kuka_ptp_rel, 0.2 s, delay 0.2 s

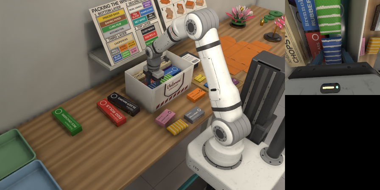R joints 99 30 108 0 42 80, -24 -502 126, 0 0 -100, -1 100 0, 57. Torso joints 481. Base. Camera 741 243 986, -51 -56 -65, -73 68 0

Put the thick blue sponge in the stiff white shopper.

PTP_REL {A1 0.08, A2 0.00, A3 0.04, A4 0.25, A5 -0.03, A6 -0.31}
GRIP(71.8)
